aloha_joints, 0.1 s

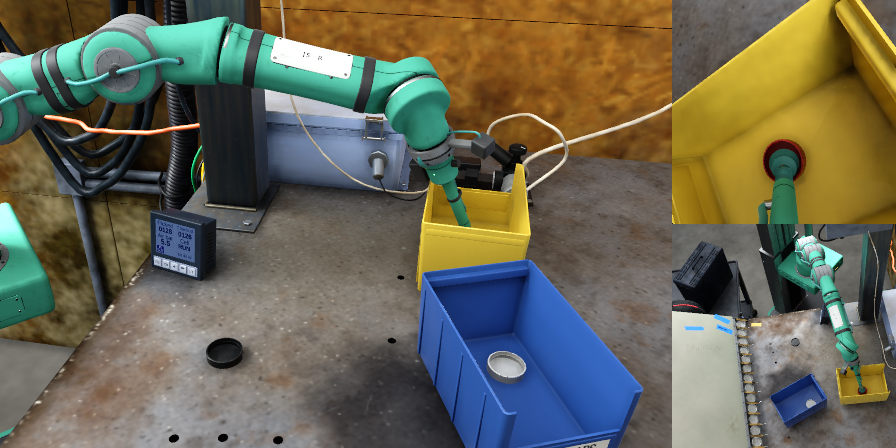R joints 37 54 7 41 -153 -63 43, 774 -490 915, 42 -14 -90, -85 -40 -33, 40. Torso joints 504. Camera 90 -1052 1473, 50 70 -51, 82 -58 1
[0.652, 0.950, 0.118, 0.711, -2.666, -1.094, 0.749, 1.00, 0.504]

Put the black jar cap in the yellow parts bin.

[0.652, 0.933, 0.123, 0.723, -2.670, -1.087, 0.747, 1.00, 0.504]
